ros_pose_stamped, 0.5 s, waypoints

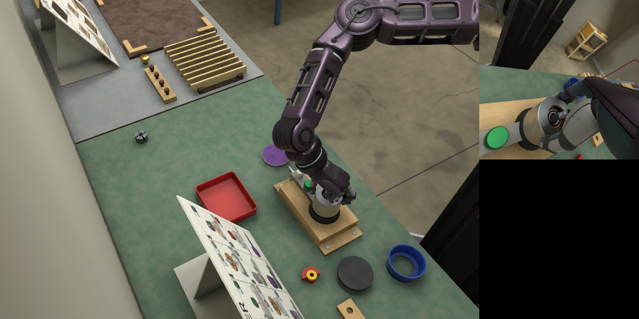R 447 -191 107, 0 0 -100, -67 74 0, 57, tips 12 5 105, 20 77 108, 6 73 106, -9 36 47, -18 35 43. Base. Camera 873 152 861, -31 -54 -78, -87 50 0
pose: {position: {x: 0.4470, y: -0.1910, z: 0.1066}, orientation: {x: 0.358, y: -0.934, z: 0.000, w: 0.001}}
gripper: {position: 0.0573}
thumb: {thumb_x: 0.0122, thumb_y: 0.0053, thumb_z: 0.1045}
index: {index_x: 0.0199, index_y: 0.0770, index_z: 0.1076}
middle: {middle_x: 0.0058, middle_y: 0.0734, middle_z: 0.1059}
ring: {ring_x: -0.0090, ring_y: 0.0359, ring_z: 0.0473}
little: {little_x: -0.0183, little_y: 0.0350, little_z: 0.0430}
base: {forward: 0.0000, left: 0.0000, turn_left: 0.000}

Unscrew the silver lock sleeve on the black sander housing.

pose: {position: {x: 0.4469, y: -0.1908, z: 0.1036}, orientation: {x: 0.354, y: -0.935, z: -0.001, w: 0.000}}
gripper: {position: 0.0635}
thumb: {thumb_x: 0.0126, thumb_y: 0.0004, thumb_z: 0.1045}
index: {index_x: 0.0200, index_y: 0.0792, index_z: 0.1076}
middle: {middle_x: 0.0060, middle_y: 0.0779, middle_z: 0.1058}
ring: {ring_x: -0.0092, ring_y: 0.0362, ring_z: 0.0472}
little: {little_x: -0.0179, little_y: 0.0346, little_z: 0.0433}
base: {forward: 0.0000, left: -0.0002, turn_left: 0.000}
